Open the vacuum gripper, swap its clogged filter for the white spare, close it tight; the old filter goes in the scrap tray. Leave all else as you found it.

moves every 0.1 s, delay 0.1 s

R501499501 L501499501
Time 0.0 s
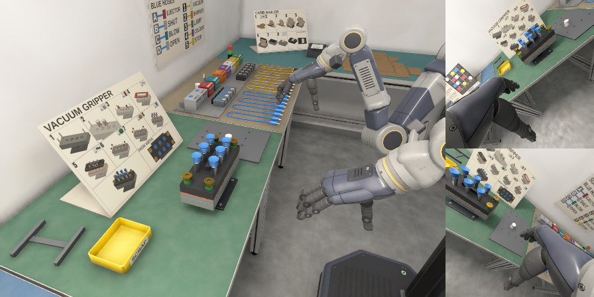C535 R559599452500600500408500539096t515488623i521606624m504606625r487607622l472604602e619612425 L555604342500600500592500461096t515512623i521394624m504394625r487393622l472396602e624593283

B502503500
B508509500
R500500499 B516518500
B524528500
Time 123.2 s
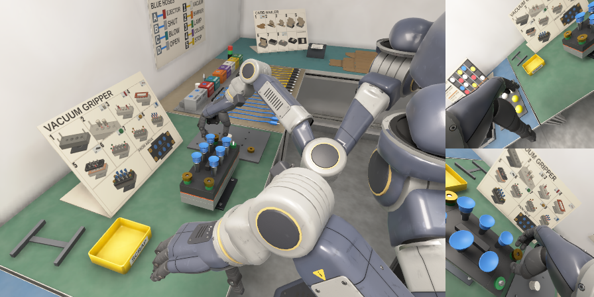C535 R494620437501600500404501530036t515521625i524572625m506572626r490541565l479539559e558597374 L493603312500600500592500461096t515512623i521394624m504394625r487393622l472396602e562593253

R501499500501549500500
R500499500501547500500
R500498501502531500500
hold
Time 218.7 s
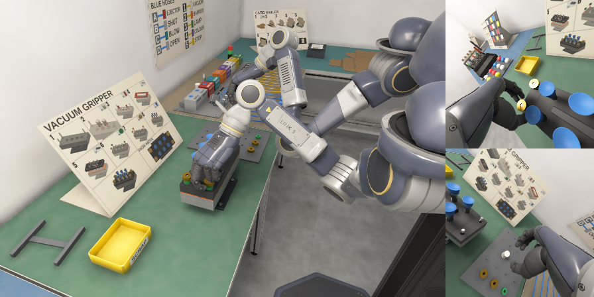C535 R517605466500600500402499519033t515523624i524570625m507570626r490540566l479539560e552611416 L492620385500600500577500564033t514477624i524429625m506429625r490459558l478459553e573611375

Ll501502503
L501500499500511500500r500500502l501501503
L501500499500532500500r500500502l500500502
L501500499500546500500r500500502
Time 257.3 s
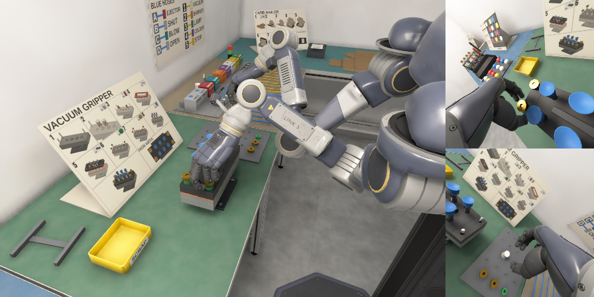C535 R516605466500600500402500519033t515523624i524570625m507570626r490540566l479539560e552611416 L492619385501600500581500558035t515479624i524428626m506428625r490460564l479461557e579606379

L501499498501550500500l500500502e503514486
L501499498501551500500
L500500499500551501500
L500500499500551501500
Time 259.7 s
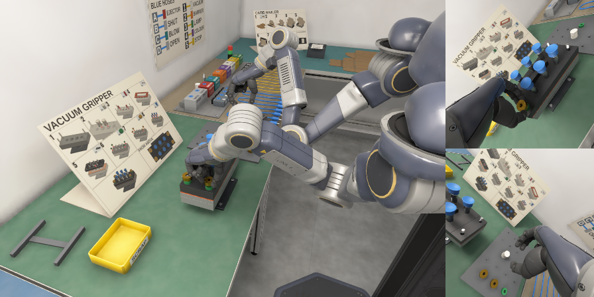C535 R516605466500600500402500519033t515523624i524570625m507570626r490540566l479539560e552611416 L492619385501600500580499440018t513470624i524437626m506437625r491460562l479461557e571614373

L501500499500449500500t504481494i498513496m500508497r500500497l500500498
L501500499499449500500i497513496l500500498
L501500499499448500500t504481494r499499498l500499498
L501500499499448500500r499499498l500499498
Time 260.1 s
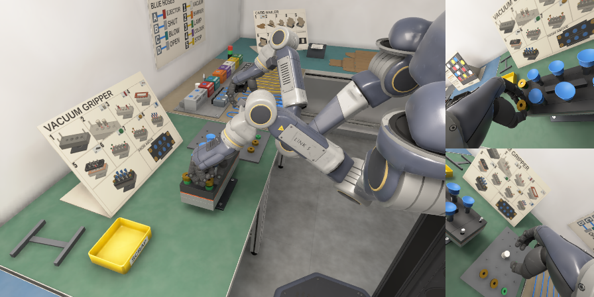C535 R517605466500600500402500519033t515523624i524570625m507570626r490540566l479539560e552611416 L492619385501600500599499513018t514470624i525437626m506437625r491460559l479460554e581610374

L501499499499461500500
L501499498500482500500
L501500498500495500500t504484495i498512496m500506497r500499499l500499499
Lt503486496i498511497m500504498
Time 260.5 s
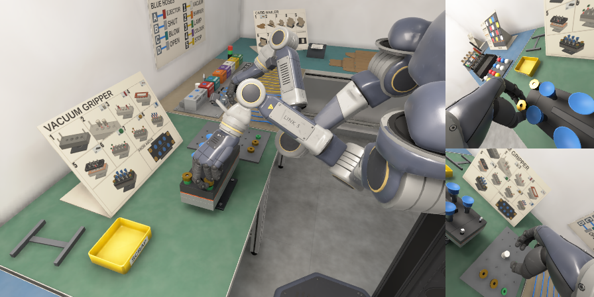C535 R516606466500600500402500519033t515523624i524570625m507570626r490540566l479539560e552611416 L492619385500600500577500564018t514470624i524437626m506437625r490459557l479459552e579605380

Lm500505498r500498499l500499499
Lt501492498i499506498m500502499r500499500
Lt499500500i500501500m500501500r500501501l500501501
Lt500501500i500499500m500499500l500501501
Lt500502500i500497500m500497500r500501500
Lt500503500i500496500m500496500
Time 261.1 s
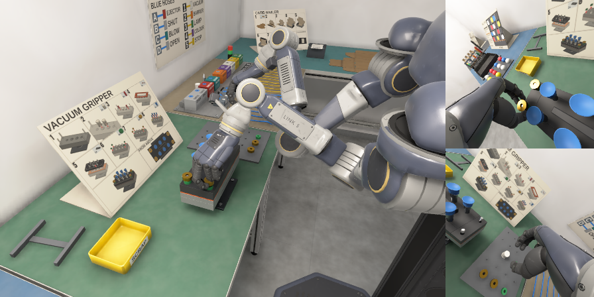C535 R516605466500600500402499519033t515523624i524570625m507570626r490540566l479539560e552611416 L492619385500600499577500564021t515472624i524435626m506436625r490459557l478459552e579604380

Lt500507500i499491499m500493500r500500502l501500501
Lt500505500i499493499r500501504l501501504
Li500496499l500501503
Lr500500506
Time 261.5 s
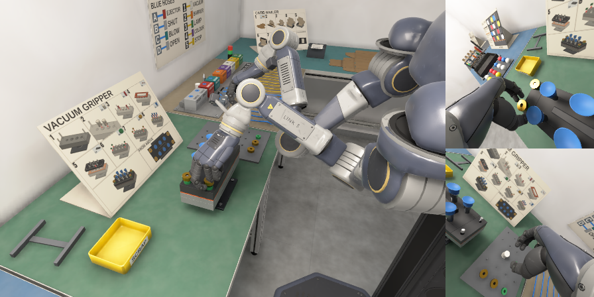C535 R516605466500600500402500519033t515523624i524570625m507570626r490540566l479539560e552611416 L492619385500600499577500564035t514478624i524427625m506429625r490460560l479460554e579605380

Li500501500m500499500l500500502
L501499499500512500500e505502497
L501500499501533500500r500500502
L501500499501546500500l500500502
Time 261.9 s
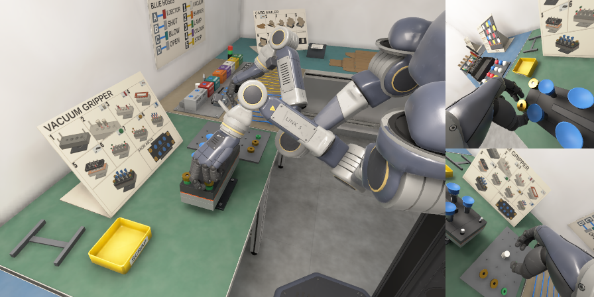C535 R516605466500600500402500519033t515523624i524570625m507570626r490540566l479539560e552611416 L492619385501600500585499552035t514478624i524428625m506428625r490460565l478460557e580605379

L500499498500550500500
L500499499500551500500
L500499499500551500500l501501501
L500500499501551500500l501501501e474502503
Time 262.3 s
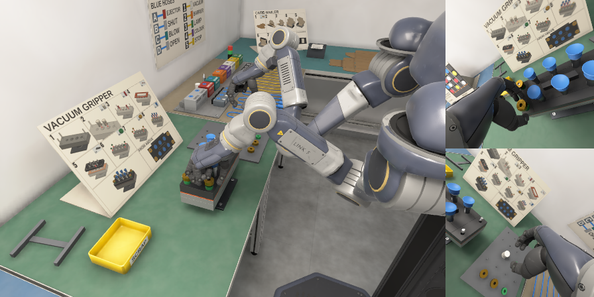C535 R517605466500600500402499519033t515523624i524570625m507570626r490540566l479539560e552611416 L492619385501600499598499479035t514478624i524428625m506428625r490460566l478460559e580612373

L501500499501551500500
L501499499501540501500
L500499498501519501500
hold
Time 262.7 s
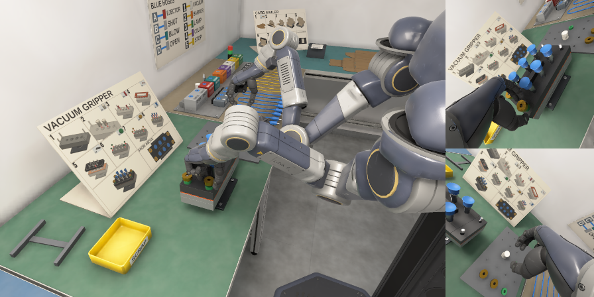C535 R516605466500600500402500520033t515523624i524570625m507570626r490540566l479539560e552611416 L492619385499600500565500424035t514478624i524428625m506428625r490460566l479461559e567612374

L502500499500500499500
hold
hold
hold
Lt501496500i500504500m500503500
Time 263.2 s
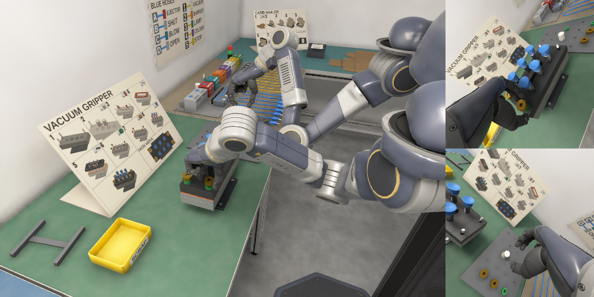C535 R516605466500600500402500519033t515523624i524570625m507570626r490540566l479539560e552611416 L492619385500600500564500423035t514478624i524428625m506428625r490460566l479461559e566612374

Lt501495500i500505500m500504500
Lt500495500i500505500
Lt500496500i500505500m500504500
Lt500496500i500505500m500504500
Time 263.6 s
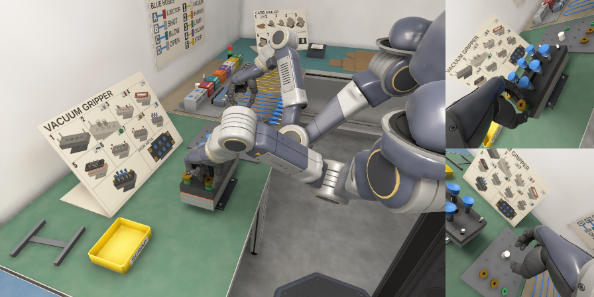C535 R516605466500600500402500519033t515523624i524570625m507570626r490540566l479539560e552611416 L492619385500600500564500423024t515473624i524434625m506433625r490460566l479461559e566612374

Lt500496500i500505500m500504500
L501499499500497500500t500501500i500499500m500504501
L501500499500478500500t500499499i500502499m500499500e519500500
L501500499500459500500t501491498i499506499m500502499r500500499l500500499
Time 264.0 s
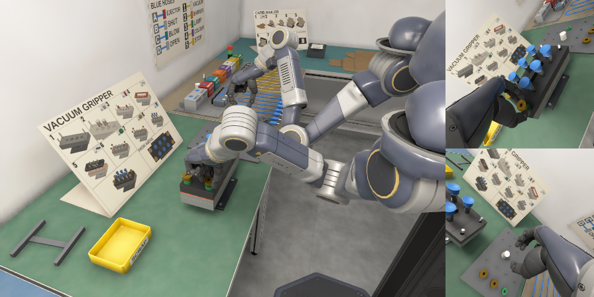C535 R516605466500600500402500519033t515523624i524570625m507570626r490540566l479539560e552611416 L492619385500600500569500428022t515472625i524435626m506436626r490460566l479461559e567612374

L501499499500451500500t502484496i499509498m500505497r500500497l500500497
L500499499499448500500t502480494i498510497m500510496l501500497
L500499499499448501500t502482494i498510496r500500497
L500499499500449501500t502482494i498511497m499511496r500500497l501499498
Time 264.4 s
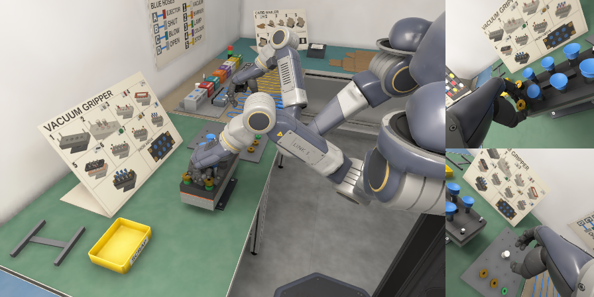C535 R517605466500600500402499520033t515523624i524570625m507570626r490540566l479539560e552611416 L492619385501600500600499494018t515469624i524437625m506435625r490460563l479461557e580611374

L500499498500449500500r500500497l500500498
L500499498499452500500r500500497l500500498e492479519
L501498498499470501500m500510496r500500497l500500498
hold
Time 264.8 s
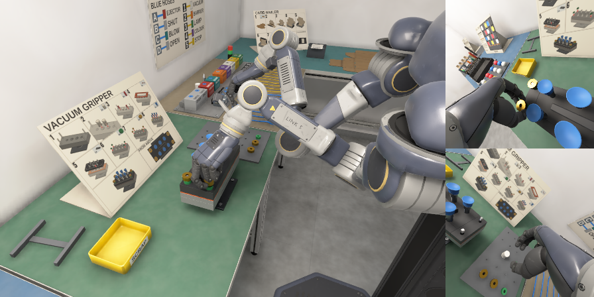C535 R516605466500600500402500520033t515523624i524570625m507570626r490540566l479539560e552611416 L492619385500600500579500561017t515469624i524438626m506436625r490460560l479461554e580604380

L501499497t501484495i498508497m500508496r500499498l500499498
Lt501487496i499507497m500507497
Lt501490497i499506498m500506498
Lt500496499i500502499m500502499l500500501
Lt500501500i500499500m500499500r500501501l500501501
Lt500502500i500498500m500498500
Lt500503500i500497500m500497500
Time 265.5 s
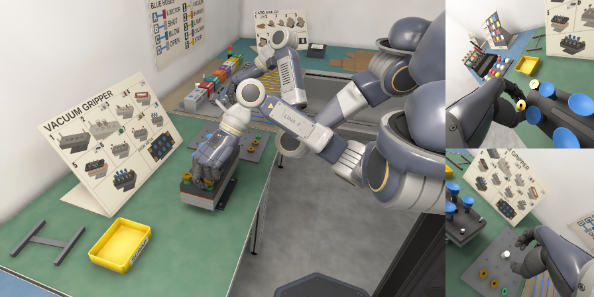C535 R516605466500600500402500519033t515523624i524570625m507570626r490540566l479539560e552611416 L492619385500600500577500564020t515471624i525437625m506435625r491460558l478460553e580603380

Lt500503500i500496500m500496500
Lt499506500i499492500m500495500r500500502l501500502
Li499494500r500500505l500499504
Lt500503500r499499504l500500504
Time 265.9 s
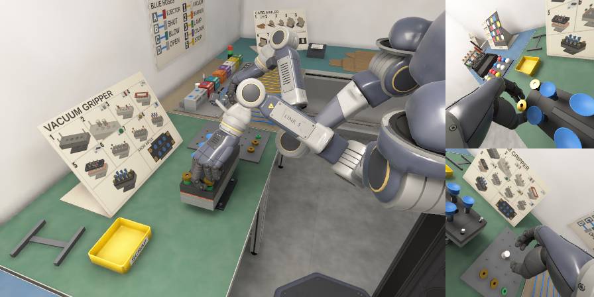C535 R516605466500600500402499519033t515523624i524570625m507570626r490540566l479539560e552611416 L492619385500600500577500564030t515475624i524431625m506430625r491460559l479461553e580603380

Lm500499500r499499503l500500503
L501499499500503500500r500500502
L501500499500521500500r500500502l500500502
L501500499501541500500r500500502
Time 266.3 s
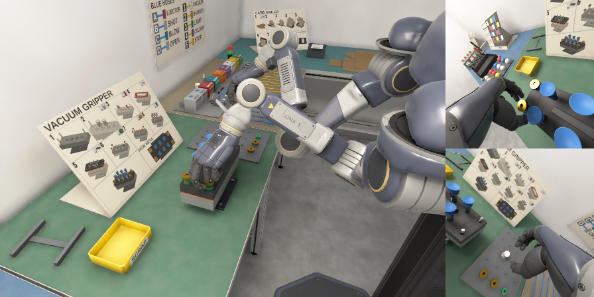C535 R516605466500600500402500519033t515523624i524570625m507570626r490540566l479539560e552611416 L492619385500600499578500562035t515478624i524428625m507428625r490460564l478461558e580603380

L501499498501550500500e506514487
L500499499500551500500
L500500499500551500500
L500500499500551500500
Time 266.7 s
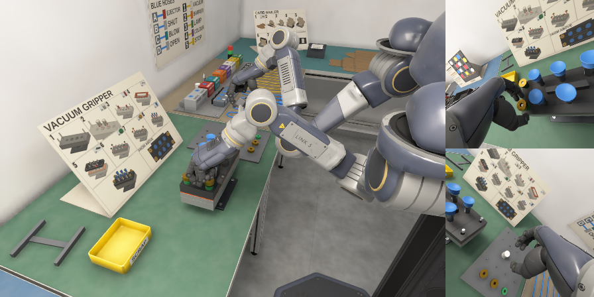C535 R517605466500600500402499519033t515523624i524570625m507570626r490540566l479539560e552611416 L492619385501600500600499498035t515478624i524428625m506428625r490460566l478461559e582609375

L501499499500551500500
L501499498501548500500
L501499498501530501500
hold
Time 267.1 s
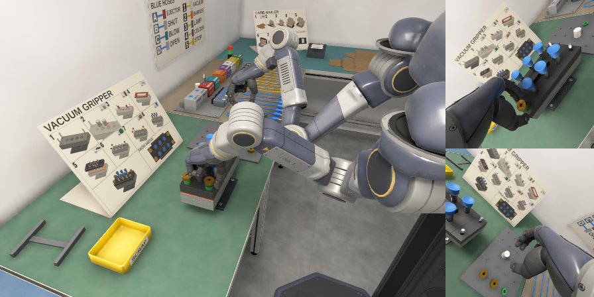C535 R516605466500600500402499519033t515523624i524570625m507570626r490540566l479539560e552611416 L492619385500600499571500429035t515478624i524428625m506428625r490460566l478461559e569611376

hold
hold
L500500500500500499500
hold
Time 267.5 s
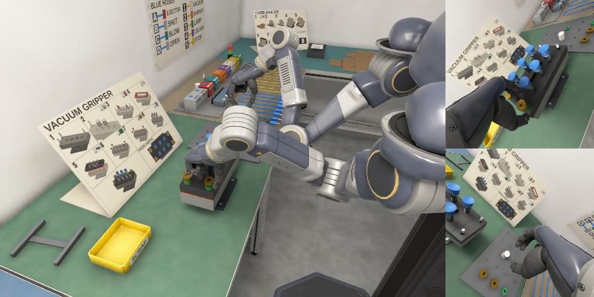C535 R517605466500600500402499519033t515523624i524570625m507570626r490540566l479539560e552611416 L492619384499600500564500423035t515478624i524428625m506428625r490460566l478461559e567611375

Lt500495500i500505500m500505500
hold
Li500505500m500505500
Lt500496500i500505500m500505500
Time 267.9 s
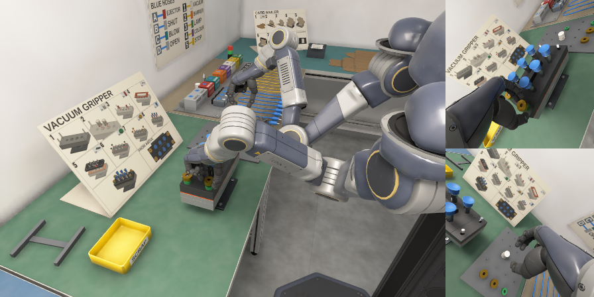C535 R516605466500600500402500519033t515523624i524570625m507570626r490540566l479539560e552611416 L492619385500600499564500423028t515475624i524431625m506432625r490460566l478461559e566611376

Lt500496500i500505500m500505500
Lt500496500i500505500m500505500
Lt499500500i500501500m500501500
Lt500492498i499503499m500504498r500500499
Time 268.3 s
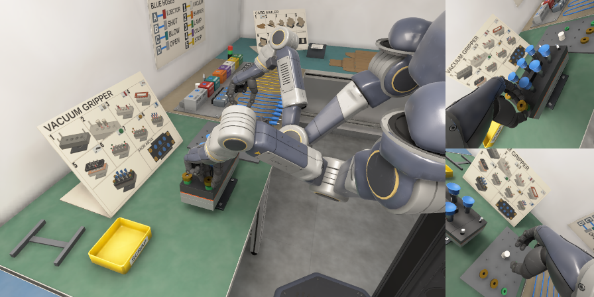C535 R516605466500600500402500519033t515523624i524570625m507570626r490540566l479539560e552611416 L492619385500600500564500423021t515472625i524436626m507436626r490460566l478461559e566611376

Lt501484495i499507497m499507496r500500497l501500497
Lt502480494i499509497m499510496
L501499499500488500500i499509497r500500497e512498501
L501499499500467500500i499509497m500510496r500500497l501500498
L501499499500454500500l501499498
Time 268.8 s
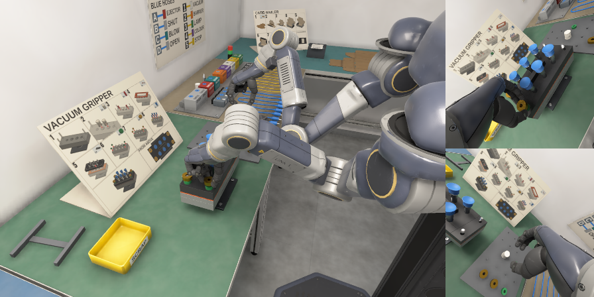C535 R516605466500600500402500520033t515523624i524570625m507570626r490540566l479539560e552611416 L492619385501600499575499433018t515470624i524437625m506436625r490460562l479461556e568611376

L501499499500450500500r500500497l500500498
L501499499500448501500l500500498e525491502
L501499499499448501500m499511496r500499497l500500498
L501499499499449500500
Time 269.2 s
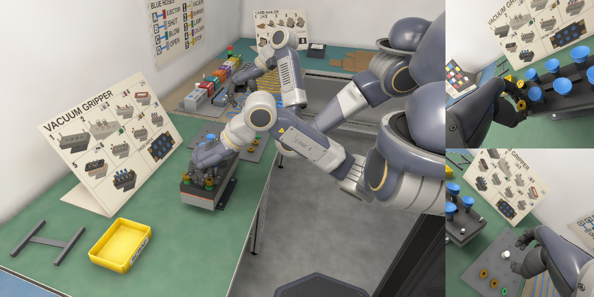C535 R516605466500600500402500519033t515523624i524570625m507570626r490540566l479539560e552611416 L492619385500600500600500504018t515470624i524437625m507436625r490460559l479460553e582609375

L501499499500449500500
L501499498500460501500r500499499l500499499
L501499498500481501500
L501499498500495500500
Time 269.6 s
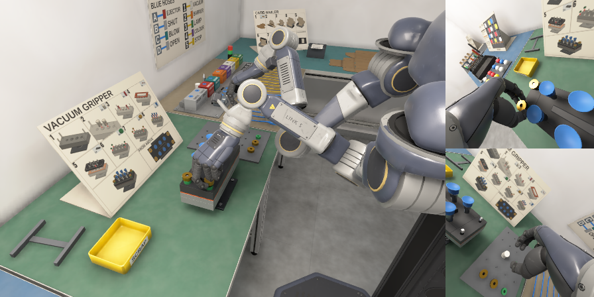C535 R516605466500600500402500519033t515523624i524570625m507570626r490540566l479539560e552611416 L492619385500600500578500563018t516470624i524438625m506436625r490459557l479459552e581603380

Lr499499499l500499499
hold
Lt500490497i499505499m500505498
Lt499500500i500500501m500500501r501501501l500501501
Lt500501500i500499500m500498500
Lt500502500i500497500m500497500
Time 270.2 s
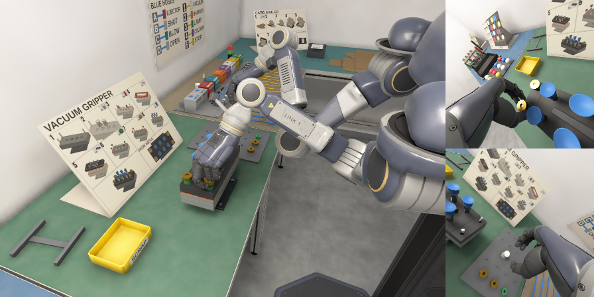C535 R516605466500600500402500519033t515523624i524570625m507570626r490540566l479539560e552611416 L492619385500600500577500564020t516471624i525436626m506435626r490458557l478459552e580602381

Lt500503500i500496499m500496499
Lt500507500i500493500m500494500r500500502l501500502
Lt499506500i499494500m500495500r500501504
Lr500502504l501501505
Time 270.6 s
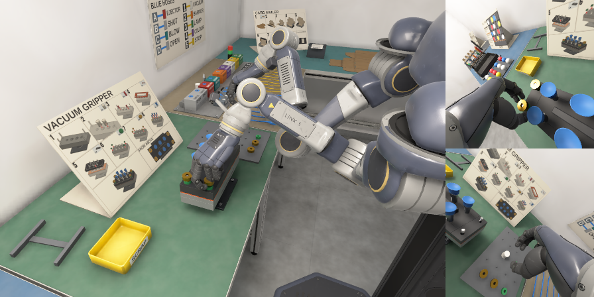C535 R517605466500600500402499519033t515523624i524570625m507570626r490540566l479539560e552611416 L492619385500600500576500564031t516476625i525430625m506430625r491459558l478459553e580602381

Lr499501506
Lr499499504l500500503
L500500499500512500500r500499503l500500502
L501500499500533499500e510509490
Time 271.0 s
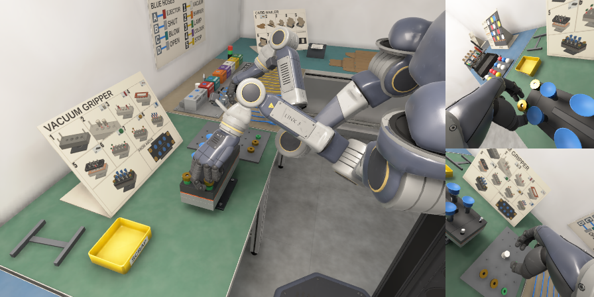C535 R516605466500600500402500519033t515523624i524570625m507570626r490540566l479539560e552611416 L492619385500600500578500562036t515479624i524428625m506428626r490460565l479460558e580602381

L501500499500547500500r500500501
L501499499501550500500l500501501
L500499498500551500500
L500499498500551501500
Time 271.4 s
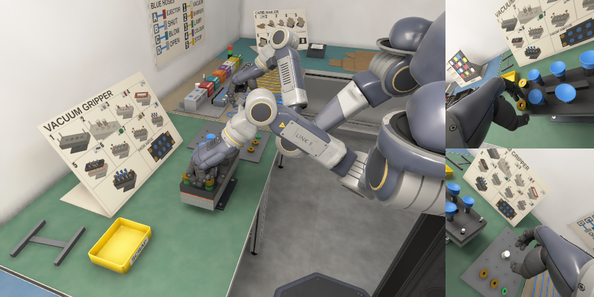C535 R517605466499600500402499519033t515523624i524570625m507570626r490540566l479539560e552611416 L492619385501600500600499498036t515479624i524428625m506428626r490460566l479461559e583608376

L500500499501551500500
L500500499501551500500e462498509
L501499499501540500500
L501499499501519500500
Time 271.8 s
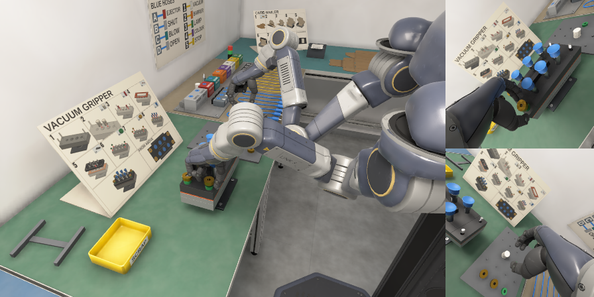C535 R516605466500600500402500519033t515523624i524570625m507570626r490540566l479539560e552611416 L492619384500600499571500430036t515479624i524428625m506428626r490460566l479461559e572610377

hold
hold
hold
Lt500495500i500505500m500505500
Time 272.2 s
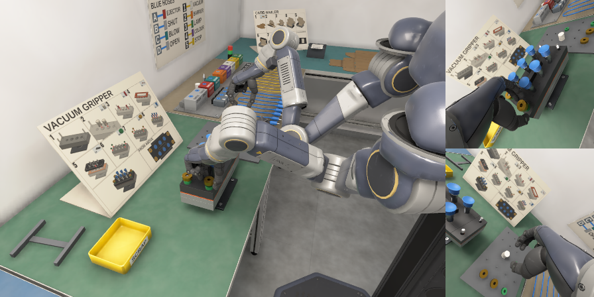C535 R517605466500600500402499519033t515523624i524570625m507570626r490540566l479539560e552611416 L492619385500600500564500423036t515479624i524428625m506428626r490460566l479461559e567609377

hold
Lt500495500i500505500m500505500
Lt500495500i500505500m500506500
Lt500496500i500505500m500505500
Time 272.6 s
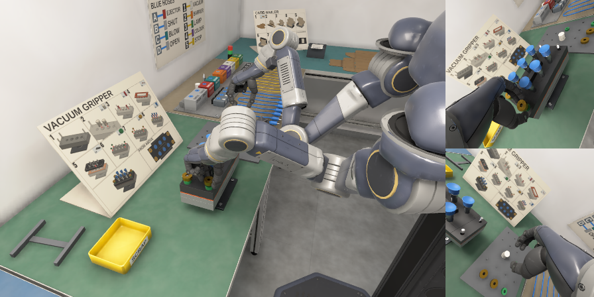C535 R516605466500600500402500519033t515523624i524570625m507570626r490540566l479539560e552611416 L492619385500600500564500423025t515474624i524434625m506433626r490460566l479461559e567609377

Lt500496500i500505500m500503500
Lt500497499i500502499m500503498
Lt501490497i499504498m500506497r500500498l500500499
Lt501483494i498508497m500509496r500500497l501500497
Lr500500497
L501499499500489500500i499508498m500509497r500500497l501499497
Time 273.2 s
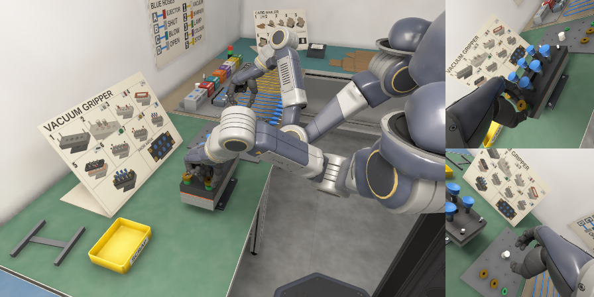C535 R516605466500600500402500519033t515523624i524570625m507570626r490540566l479539560e552611416 L492619385500600500564500423019t515470624i524437625m506436625r490460563l479461557e567609377

L501499499500468500500t501488497i499506499m500508498r500500497
L501499499499453500500r500500497l500500498e538499496
L501500499499449500500t501487496i499506498m499508497r500500497l500500498
L501500499500449500500t501485495i499508497m499510496l500500498
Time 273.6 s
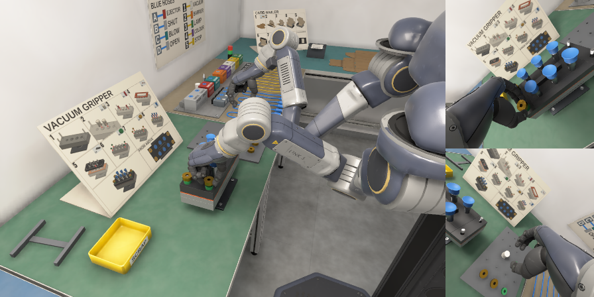C535 R517605466500600500402500519033t515523624i524570625m507570626r490540566l479539560e552611416 L492619385501600500594499466019t515470624i524437625m506436626r490460560l479461554e577610376

L501500499500449500500t502483494i499509497r500499497l500499498
L501500499499449500500t502482494m500511495l500499498
L501499499499449500500m500510496
L500499499500460501500r499499499l500499499
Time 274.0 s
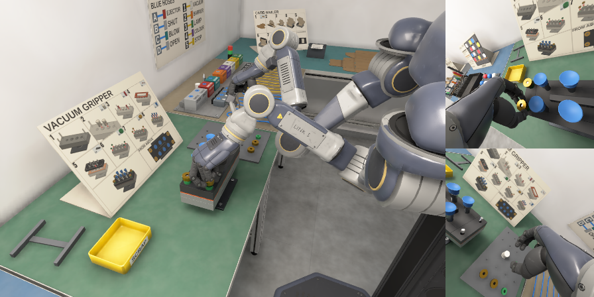C535 R516605466500600500402500519033t515523624i524570625m507570626r490540566l479539560e552611416 L492619385501600500591500541018t515469624i525437625m506436625r490459557l479459552e584605378

L500499499500481501500e494490508
L501499498500495500500
L501499498r500498499
hold
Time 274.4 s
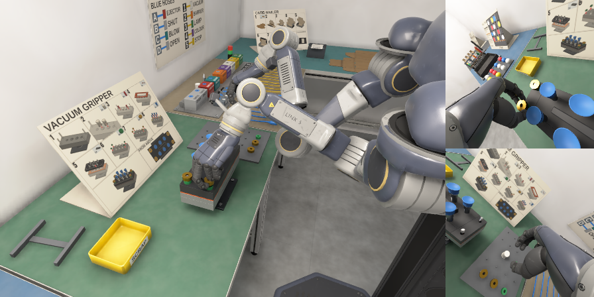C535 R517605466500600500402499519033t515523624i524570625m507570626r490540566l479539560e552611416 L492619385500600500577501564018t515470624i525437625m506437625r490458556l478459551e581601382

Lt501491498i499504499m500505498r500499500
Lt499500500i500499500m500500501r500501500
Lt500501500i500498500m500498500
Lt500502500i500497500m500497500r500501500
Lt500503500i500497500m500496499
Lt500506500i500494500m500494500r500501502l500501501
Lm500495500r500501506l501503503
